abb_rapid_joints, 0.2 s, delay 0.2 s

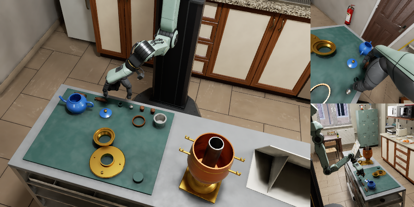R joints 2 -2 123 -31 -99 61, 503 -109 98, 13 6 -99, 31 -95 -1, 55, tips 19 5 149, 19 106 150, 8 52 89, -13 48 80. Torso joints 691. Base. Camera 1274 298 1093, -61 -18 -77, -33 94 4
MoveAbsJ [1.9,-1.6,123.2,-31.5,-99.1,61.1], vmax, fine, tool0;
g_MoveTo 54.7;
Set_thumb [19.2,5.5,148.9];
Set_index [19.3,106.4,149.9];
Set_middle [7.7,52.1,89.1];
Set_ring [-13.3,48.3,79.8];
Set_torso [691.0];
Set_base [0.0,0.0,0.0];

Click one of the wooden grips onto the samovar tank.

MoveAbsJ [9.9,2.6,116.0,-34.7,-100.7,61.0], vmax, fine, tool0;
Set_thumb [19.3,5.3,148.9];
Set_index [19.3,106.8,149.8];
Set_middle [7.4,52.3,89.0];
Set_ring [-13.3,48.3,79.9];
